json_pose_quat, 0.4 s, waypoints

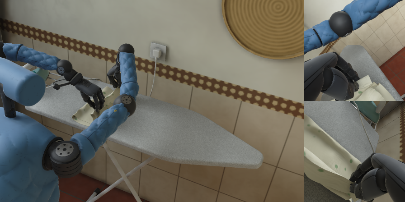R 712 -136 958, 15 -29 -94, 14 95 -27, 0, tips 15 45 122, 24 57 124, 6 64 124, -13 56 121. L 496 -133 961, 9 -27 -96, -1 96 -27, 0, tips 16 -47 120, 25 -59 125, 6 -60 126, -13 -51 121. Camera -645 -861 1930, 77 31 -56, 42 -91 7
{"right": {"position": [0.712, -0.136, 0.958], "rotation": [0.083, 0.061, 0.984, -0.144], "gripper": 0.000, "thumb": [0.015, 0.045, 0.122], "index": [0.024, 0.057, 0.124], "middle": [0.006, 0.064, 0.124], "ring": [-0.013, 0.056, 0.121]}, "left": {"position": [0.496, -0.133, 0.961], "rotation": [0.046, -0.012, 0.989, -0.138], "gripper": 0.000, "thumb": [0.016, -0.047, 0.120], "index": [0.025, -0.059, 0.125], "middle": [0.006, -0.060, 0.126], "ring": [-0.013, -0.051, 0.121]}}

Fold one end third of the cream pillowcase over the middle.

{"right": {"position": [0.711, -0.112, 0.947], "rotation": [0.100, 0.065, 0.978, -0.174], "thumb": [0.025, 0.084, 0.095], "index": [0.022, 0.030, 0.110], "middle": [0.006, 0.052, 0.119]}, "left": {"position": [0.496, -0.107, 0.950], "rotation": [0.047, -0.014, 0.989, -0.139], "thumb": [0.024, -0.080, 0.097], "index": [0.023, -0.029, 0.110], "middle": [0.006, -0.041, 0.116]}}
